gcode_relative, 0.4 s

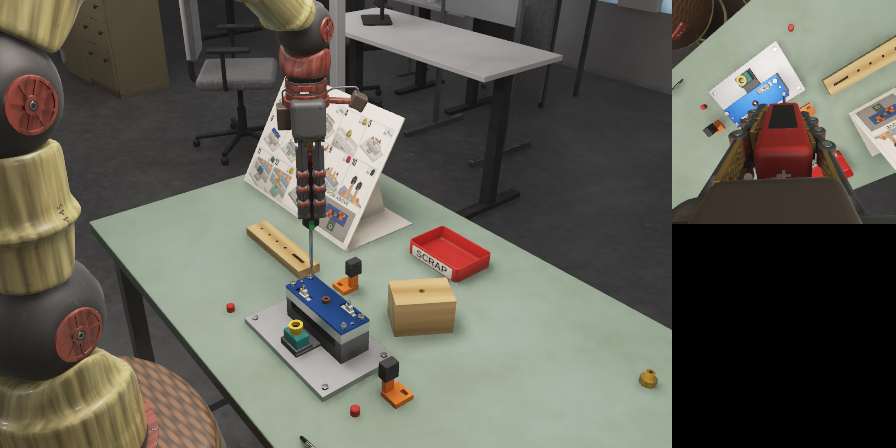R 518 129 235, -1 -2 -100, 62 78 -3, 41. Camera -100 -562 735, 60 61 -51, 71 -70 0

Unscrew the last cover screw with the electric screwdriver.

G91 G1 X-3.3 Y-0.6 Z-0.7 A0.0 B0.0 C0.0 S31.6
